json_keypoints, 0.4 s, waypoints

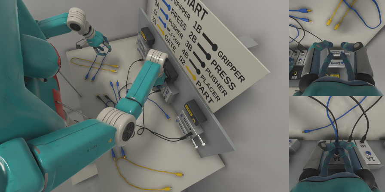R 504 -15 131, 17 0 -99, 70 71 12, 6, tips 0 -7 121, 8 0 122, 0 13 124, -13 0 124. L 332 280 162, 43 -1 -90, -64 70 -31, 31, tips 0 22 123, 22 0 123, 0 -22 123, -22 0 123. Base. Camera 237 -331 764, 26 40 -88, 91 -40 9
{"right": {"points": [483.7, -15.2, 249.7, 494.8, -24.4, 129.8, 513.1, -5.8, 133.0], "thumb": [0.0, -6.8, 121.3], "index": [7.7, 0.0, 122.3], "middle": [0.0, 13.0, 124.0], "ring": [-13.3, 0.0, 123.8]}, "left": {"points": [280.0, 280.3, 270.0, 315.8, 297.5, 153.9, 348.1, 261.7, 169.7], "thumb": [0.0, 22.1, 123.0], "index": [22.3, 0.0, 123.1], "middle": [0.0, -22.0, 122.9], "ring": [-22.0, 0.0, 123.5]}, "base": [0.0, 0.0, 0.000]}

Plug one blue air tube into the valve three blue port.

{"right": {"points": [497.1, -15.7, 251.7, 511.1, -22.6, 132.3, 525.0, -8.5, 134.8], "thumb": [0.0, 6.1, 112.5], "index": [-14.2, 0.0, 106.3], "middle": [0.0, -13.1, 106.9], "ring": [12.6, 0.0, 106.8]}, "left": {"points": [280.4, 280.3, 269.9, 315.9, 297.7, 153.7, 348.6, 261.6, 169.6], "thumb": [0.0, 22.7, 123.0], "index": [22.4, 0.0, 123.2], "middle": [0.0, -22.0, 123.3], "ring": [-21.9, 0.0, 123.5]}, "base": [0.1, 0.0, 0.000]}
